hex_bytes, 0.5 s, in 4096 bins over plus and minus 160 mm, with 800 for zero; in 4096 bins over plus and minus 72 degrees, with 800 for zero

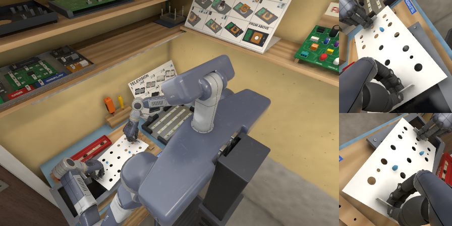R -219 931 678, 6 99 10, -56 12 -82, 0, tips 15 40 124, 24 53 125, 7 53 125, -10 43 56, -22 42 50. L -380 930 433, -7 99 -10, -55 -12 -82, 0, tips 15 -42 124, 24 -55 125, 6 -54 126, -10 -43 56, -22 -42 51. Base. Camera 1828, 0 72 69, 100 1 0

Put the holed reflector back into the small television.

92D2008CF80980983FFF28008008008008008008008008008008008008008008008BC1EC73C80B7F6834FFF80C7FF7FE8008008007FB8147F3800800800800800800800800800
